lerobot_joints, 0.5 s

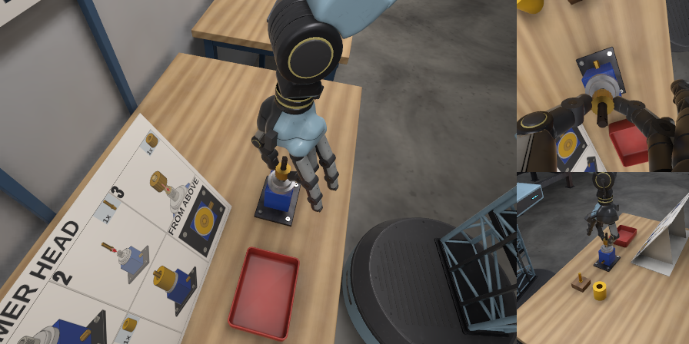R joints 17 32 18 114 -15 37 -135, 654 -26 138, 0 0 -100, -83 56 0, 24, tips 0 -25 175, 30 99 175, 0 22 177, -30 98 176. Torso joints 517. Camera 696 323 618, 2 -57 -82, -100 -6 2
{"j1.pos": 16.7, "j2.pos": 31.8, "j3.pos": 17.6, "j4.pos": 113.7, "j5.pos": -15.3, "j6.pos": 37.0, "j7.pos": -135.2, "grip.pos": 16, "thumb_x.pos": 0.0, "thumb_y.pos": -25.3, "thumb_z.pos": 175.2, "index_x.pos": 30.3, "index_y.pos": 98.9, "index_z.pos": 174.9, "middle_x.pos": 0.0, "middle_y.pos": 21.8, "middle_z.pos": 177.4, "ring_x.pos": -30.3, "ring_y.pos": 97.9, "ring_z.pos": 175.6, "t1.pos": 517.2}

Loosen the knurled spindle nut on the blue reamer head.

{"j1.pos": 24.2, "j2.pos": 33.5, "j3.pos": 27.4, "j4.pos": 113.7, "j5.pos": -24.3, "j6.pos": 38.5, "j7.pos": -168.9, "grip.pos": 6, "thumb_x.pos": 0.0, "thumb_y.pos": -9.3, "thumb_z.pos": 169.3, "index_x.pos": 30.3, "index_y.pos": 99.0, "index_z.pos": 175.0, "middle_x.pos": 0.0, "middle_y.pos": -2.3, "middle_z.pos": 167.3, "ring_x.pos": -30.3, "ring_y.pos": 97.8, "ring_z.pos": 175.6, "t1.pos": 516.9}
